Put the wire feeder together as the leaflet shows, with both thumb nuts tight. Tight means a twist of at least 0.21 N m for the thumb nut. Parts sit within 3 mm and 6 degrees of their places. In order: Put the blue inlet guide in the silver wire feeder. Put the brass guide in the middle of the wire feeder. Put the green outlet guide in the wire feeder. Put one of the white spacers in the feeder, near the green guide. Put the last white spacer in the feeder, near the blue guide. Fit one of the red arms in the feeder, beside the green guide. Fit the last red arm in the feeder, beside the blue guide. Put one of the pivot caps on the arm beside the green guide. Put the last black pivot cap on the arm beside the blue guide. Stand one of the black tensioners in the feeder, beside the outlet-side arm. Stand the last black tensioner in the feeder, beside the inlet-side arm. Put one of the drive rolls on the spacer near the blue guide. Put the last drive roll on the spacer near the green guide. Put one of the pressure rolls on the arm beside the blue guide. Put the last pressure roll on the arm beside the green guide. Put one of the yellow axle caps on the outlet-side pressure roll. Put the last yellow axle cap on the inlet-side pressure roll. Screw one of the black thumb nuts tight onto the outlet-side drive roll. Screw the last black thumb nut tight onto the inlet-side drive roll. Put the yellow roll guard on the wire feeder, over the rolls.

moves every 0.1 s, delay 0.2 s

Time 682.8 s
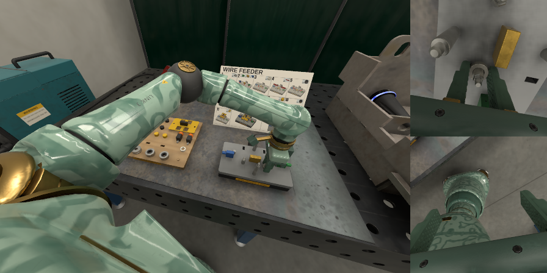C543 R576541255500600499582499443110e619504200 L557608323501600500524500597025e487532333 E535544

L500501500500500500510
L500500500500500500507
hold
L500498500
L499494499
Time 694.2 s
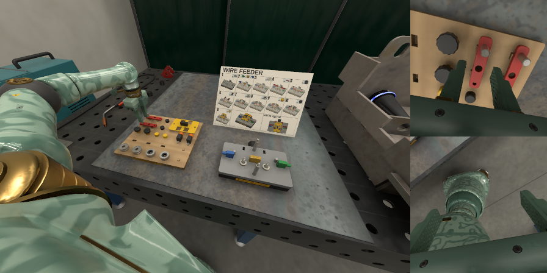C543 R576541255500600499582499443110e619504200 L423604393500600501523499597035e399538324 E535544

hold
L501502501
L502507502
L501512502
L501517501
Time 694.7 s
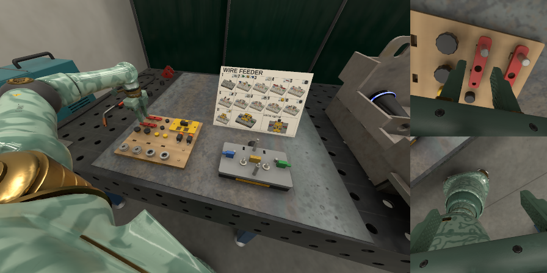C543 R576541255500600499582499443110e619504200 L423604393500600501523499597035e399538325 E535544

L500518500
L500515500
L500509500
L500504500
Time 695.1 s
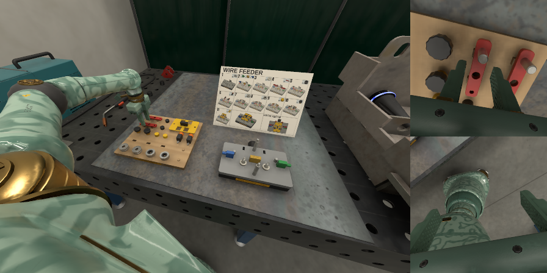C543 R576541255500600499582499443110e619504200 L423610394500600500524500597035e401540326 E535544

hold
hold
L500499499500500501475
hold
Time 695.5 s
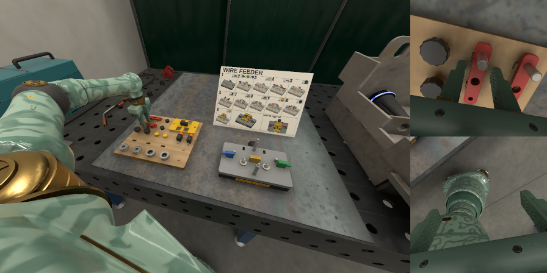C543 R576541255500600499582499443110e619504200 L423614394500600501524499597035e401541326 E535544

hold
hold
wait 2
L500493500
L501485499
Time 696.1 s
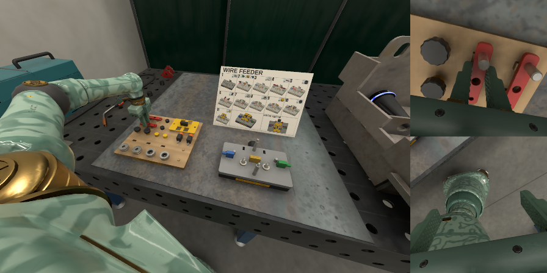C543 R576541255500600499582499443110e619504200 L423614394499600500523500597019e401541326 E535544

L507481496
L514481493
L529485487
L542490482
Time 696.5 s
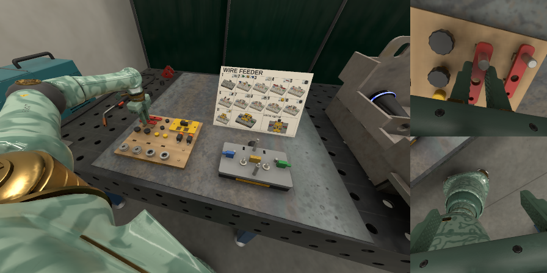C543 R576541255500600499582499443110e619504200 L425607393499600501523499597019e400540326 E535544

L547491480
L548492479
L549492478e511494508
L549492478e514493510
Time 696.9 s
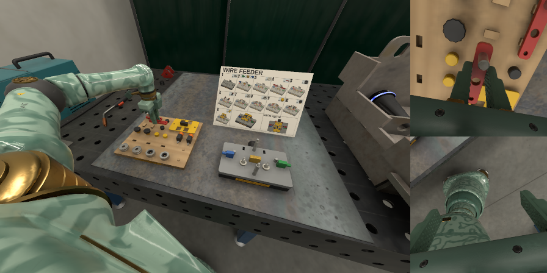C543 R576541255500600499582499443110e619504200 L443603385499600501523499597019e401538326 E535544

L549492478e516494511
L549493479
L549492479
L548492478
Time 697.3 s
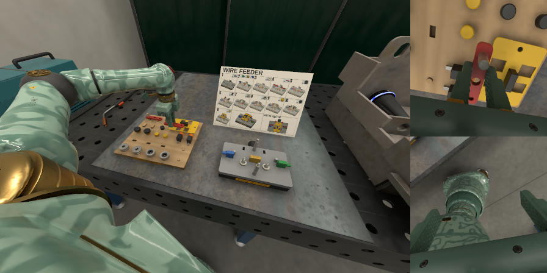C543 R576542255501600499582499443110e619504200 L462600377499600501523499597019e407536330 E535544

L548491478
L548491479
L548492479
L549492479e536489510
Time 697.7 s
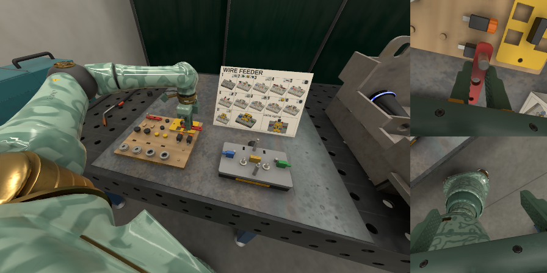C543 R576541255501600499582499443110e619504200 L486596366499600500523500597019e418533336 E535544

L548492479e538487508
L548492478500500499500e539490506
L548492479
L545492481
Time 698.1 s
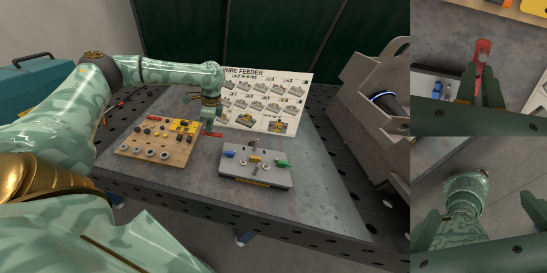C543 R576542255501600499582499443110e619504200 L507593357499600500523500597009e435529341 E535544

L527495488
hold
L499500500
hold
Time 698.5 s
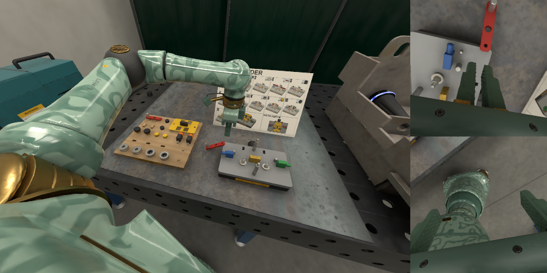C543 R576542255500600499582499443110e618504200 L522590350499600500523500597009e450526342 E535544

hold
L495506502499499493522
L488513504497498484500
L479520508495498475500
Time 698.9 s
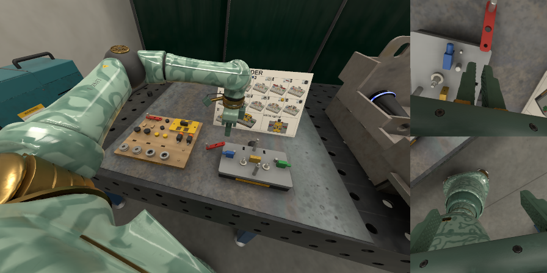C543 R576542255500600499582499443110e619504200 L523591350500600500523500597009e451527342 E535544

L475524510495497469500
L478522508496497473500
L484516506497498481500
L492508503499499490500
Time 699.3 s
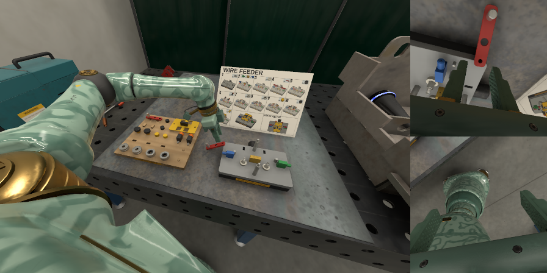C543 R576541255500600499582499443110e619504199 L514600354538592494519499598031e427539339 E535544

hold
L500500500
hold
L500501500
L499506500499500501500
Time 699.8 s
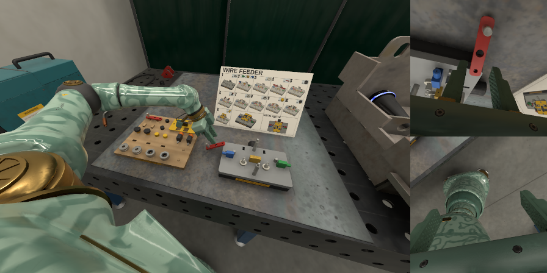C543 R576542255500600499582499443110e619504200 L511603355550587493517498598031e416544335 E535544

L499512500499500502500
L500517500
L500518499
L499517500
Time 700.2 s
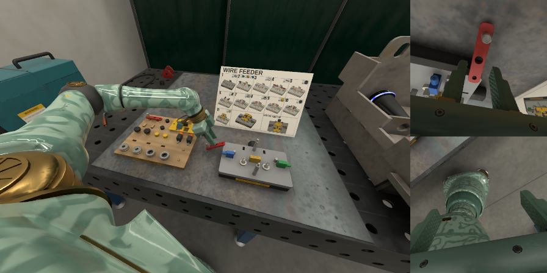C543 R576542255500600499582499443110e619504200 L511606355548587492518499598031e417545336 E535544

L499514500
L500508499
hold
hold
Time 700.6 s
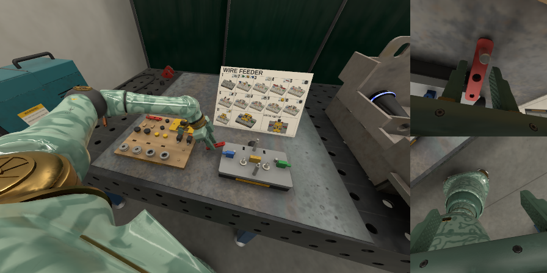C543 R576542255500600499582499443110e619504200 L511614355548587492518499598031e418548336 E535544

L499499500500500500478
hold
hold
hold
hold
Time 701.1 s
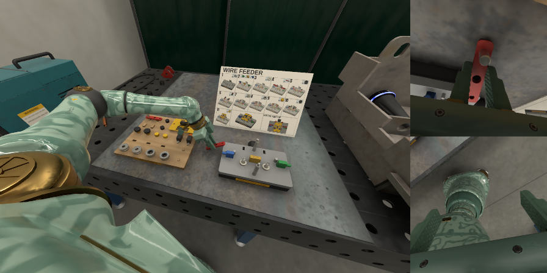C543 R576542255500600499582499443110e619504200 L511614355548587492517499598019e418548336 E535544

hold
L500493499
L501486499
L504480498500501501500
L510477496500501503500
L522476491501500506500e525485511
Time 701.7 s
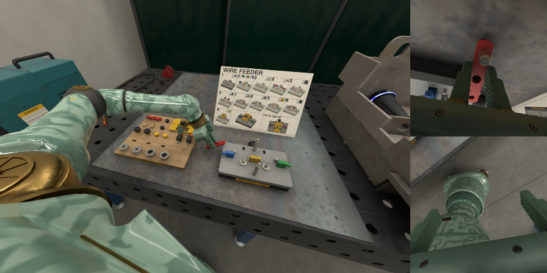C543 R576542255500600499582499443110e619504200 L511611355548587492517499598019e418547336 E535544

L533477486502501509500
L538477484503501511500
L538477483502501511500
L538476483502501510500
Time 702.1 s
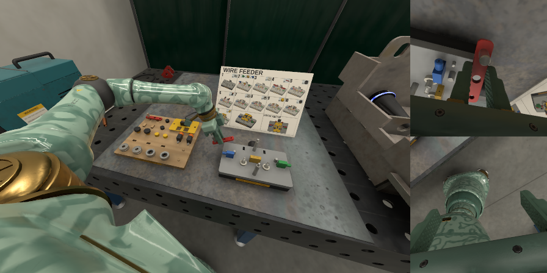C543 R576541255501600499582499443110e619504200 L520601351540591493519499598019e428541340 E535544

L539477483502501510500
L541482483503501511500
L542488482503502511500
L541498482502502511500
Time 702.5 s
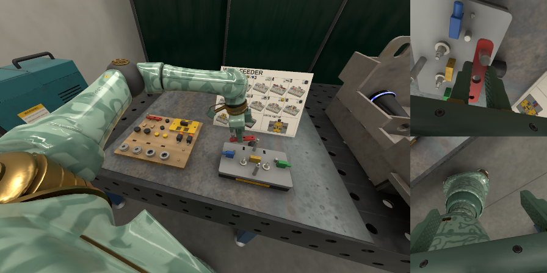C543 R576541255501600499582499443110e619504200 L537592344525597495520500598019e451533343 E535544

L540507482502501511500
L536516484503501510500
L531521487502501508500
L522519490501501505500
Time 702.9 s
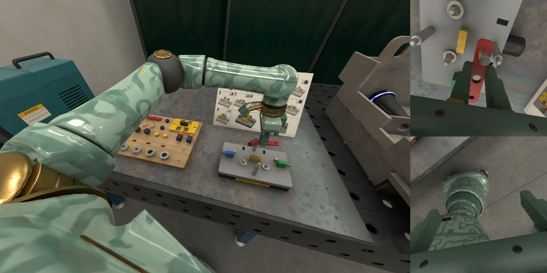C543 R576541255501600499582499443110e619504200 L555590336507600498523500597019e479528336 E535544

L514514494501500503500
L506508498501500501500
hold
hold
